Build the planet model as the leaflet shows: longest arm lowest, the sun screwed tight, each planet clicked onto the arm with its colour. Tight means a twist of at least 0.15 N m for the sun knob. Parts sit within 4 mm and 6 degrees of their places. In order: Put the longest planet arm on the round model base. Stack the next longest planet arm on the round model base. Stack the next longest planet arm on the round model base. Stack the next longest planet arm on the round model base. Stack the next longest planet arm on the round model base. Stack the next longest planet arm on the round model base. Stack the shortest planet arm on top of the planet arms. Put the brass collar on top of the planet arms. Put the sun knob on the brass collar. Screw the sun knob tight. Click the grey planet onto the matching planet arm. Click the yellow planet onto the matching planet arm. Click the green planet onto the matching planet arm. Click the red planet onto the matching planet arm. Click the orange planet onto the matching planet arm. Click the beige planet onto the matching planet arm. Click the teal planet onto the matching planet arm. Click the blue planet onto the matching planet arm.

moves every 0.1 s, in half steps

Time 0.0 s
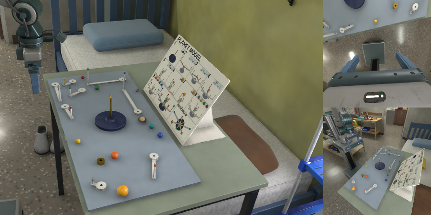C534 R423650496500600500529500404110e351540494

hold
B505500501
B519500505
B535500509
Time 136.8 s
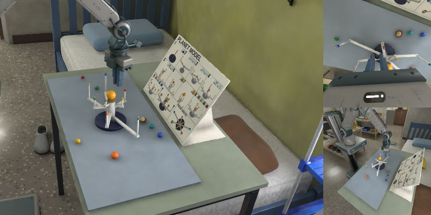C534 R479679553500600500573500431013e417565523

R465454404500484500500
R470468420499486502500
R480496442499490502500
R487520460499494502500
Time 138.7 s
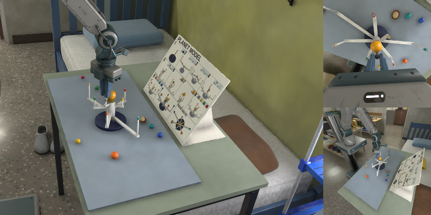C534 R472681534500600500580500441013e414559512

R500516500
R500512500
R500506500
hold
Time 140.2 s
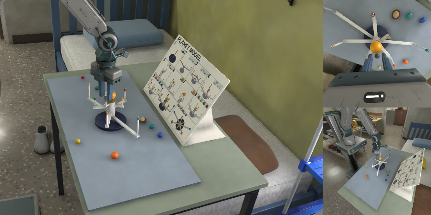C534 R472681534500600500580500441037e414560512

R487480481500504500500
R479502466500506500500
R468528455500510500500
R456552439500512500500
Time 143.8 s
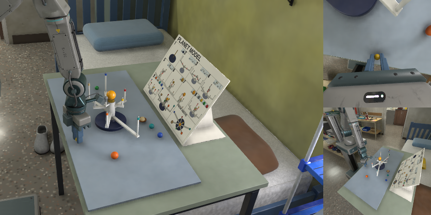C534 R451711504500600500566500425016e425569501

R501436502
R510420509
R519414518
R534416533
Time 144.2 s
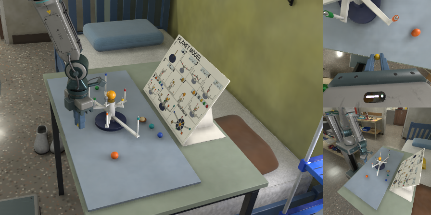C534 R454694507501600500566500425016e414559501

R549422546499500502500
R567436562
R580450573
R585462578
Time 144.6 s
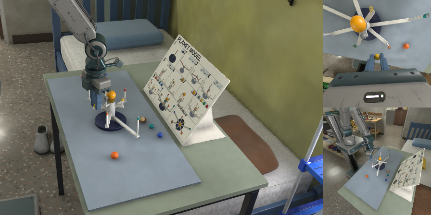C534 R468682520499600500566500425016e411556506

R584466580e526524544
R578468574
R570474565
R554484550
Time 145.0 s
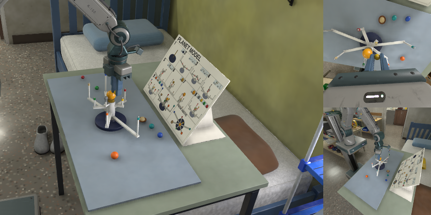C534 R483676534499600500566501425016e416562514

R538496534
R521506519
R510514507
R504512501
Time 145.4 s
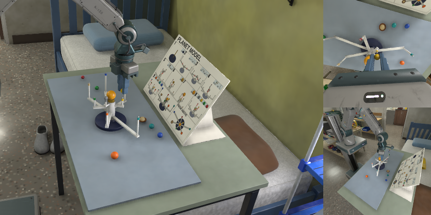C534 R487677538500600500566501425016e420565517

R500508500
hold
hold
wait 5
R500510500
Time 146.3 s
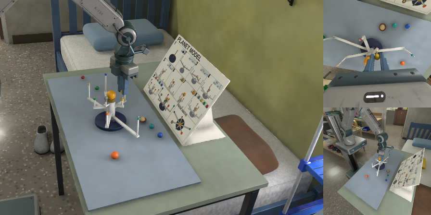C534 R487678538500600500566500425016e420566517

R499520502
R498524501
R500520500
R501516498
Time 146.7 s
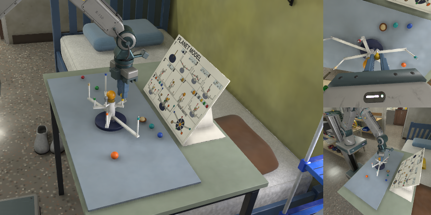C534 R487682538500600500566500425016e422567517

R501514498
hold
hold
hold
R500500500500500500514
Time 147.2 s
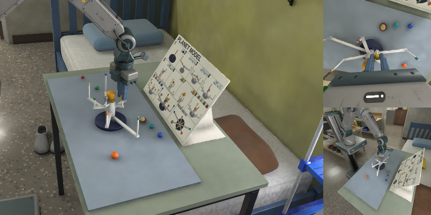C534 R487684538500600500566500425016e422568517

R500500500500500500512
hold
hold
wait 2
R500490500
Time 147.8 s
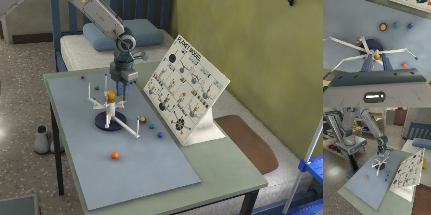C534 R487684538500600500566500425028e422568518

R499478502500500500508
R495466511
R487464523
R473472546
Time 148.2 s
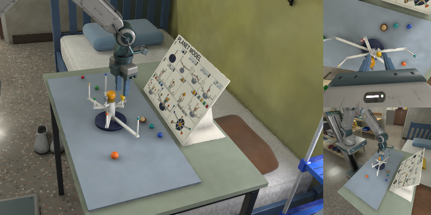C534 R486678540500600500566500425036e419565518

R461486567
R450496587
R444498600
R440500607
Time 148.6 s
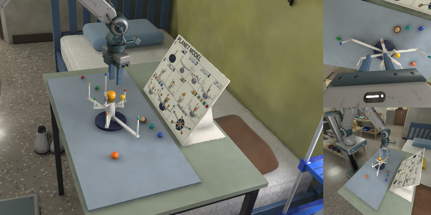C534 R476676557500600500566500425036e414563525

R439500611
R439500611
R440502609
R442514602
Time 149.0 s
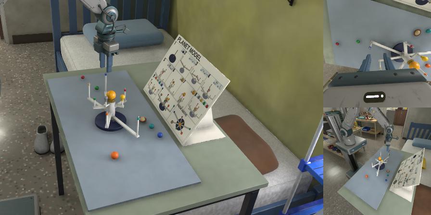C534 R464676580500600500566500425036e409564537

R448528595500500500500
R457548579
R466566563
R478578539
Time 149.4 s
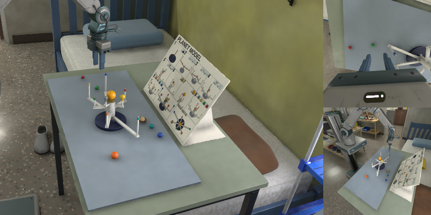C534 R455685596500600500566500425036e408570548

R487582523
R493580508
R499572504
R500552500
